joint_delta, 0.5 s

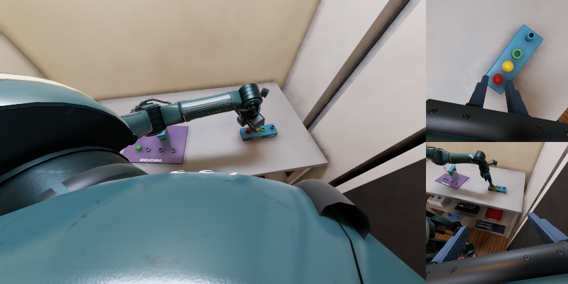R joints -18 49 73 133 -58 102 -38, 254 -340 389, 48 66 -58, 87 -44 22, 110. L joints 44 27 -56 93 -143 84 25, 531 132 76, 34 -3 -94, -40 -91 -11, 32. Torso joints 459. Base. Head 32 56. Camera 90 37 575, 48 30 -83, 52 -85 0

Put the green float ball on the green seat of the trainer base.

R500499500500500500499500 L506667545660692584306508 B500500500 E499500
